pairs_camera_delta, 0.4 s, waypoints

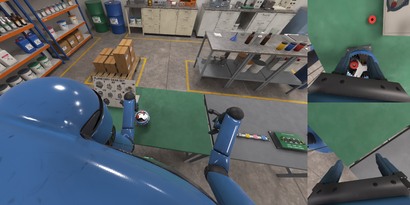R 424 175 734, -2 52 86, 55 -71 44, 94. L -168 93 898, 0 59 81, 45 -73 52, 50. Base. Camera 907, 0 -59 -81

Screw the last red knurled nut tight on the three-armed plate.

R: position x=+0 y=+0 z=+0 | L: position x=-36 y=-10 z=+37 rotation rx=-0.2 ry=-18.1 rz=-24.5 | base forward=+0 left=+0 turn_left=+0.0
